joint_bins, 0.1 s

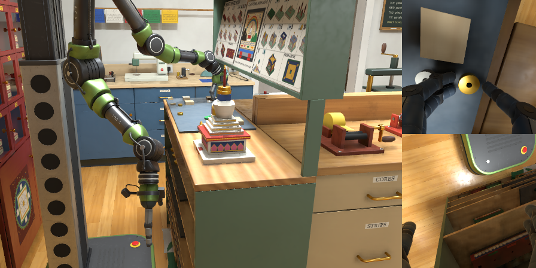R joints 45 -17 75 -32 -45 -103, 228 -387 687, 8 20 -98, 19 96 21, 126, tips 0 -88 137, 12 87 138, -12 87 138. L joints 29 29 54 25 -43 144, 647 494 889, 8 1 -100, 99 10 8, 40, tips 0 29 145, 12 -29 147, -12 -27 147. Torso joints 758. Base. Camera 202 -1360 1277, 17 94 -30, 98 -18 1

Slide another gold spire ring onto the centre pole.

128 128 128 128 128 128 255 128 128 128 128 128 128 128 128 128 128 127 130 127 125 128 57 128 125 127 128 131 128 128 131 128 128 128 128 128
